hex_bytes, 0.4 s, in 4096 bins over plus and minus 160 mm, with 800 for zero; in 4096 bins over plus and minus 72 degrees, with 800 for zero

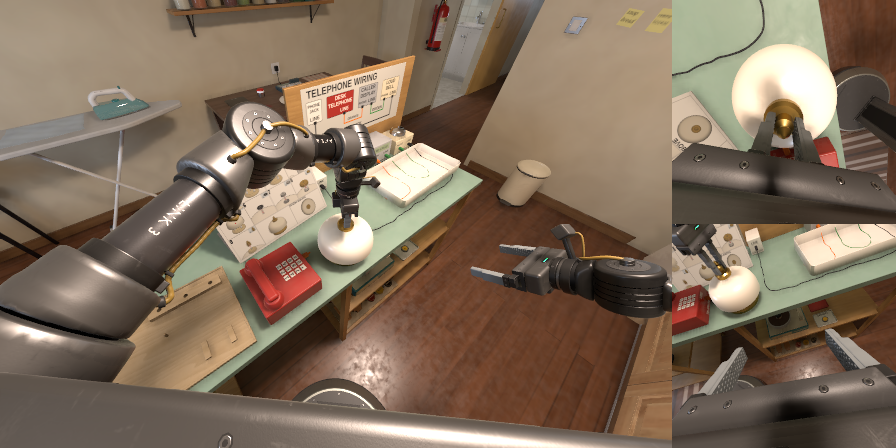R 382 471 296, -42 64 64, 84 0 55, 110. L 33 543 492, 0 100 1, 12 1 -99, 25. Base. Head 5 49. Camera 699, 0 75 66, 100 0 0

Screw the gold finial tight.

80080080080080080000D7F87F87FC7FF801D37D25800800800800800
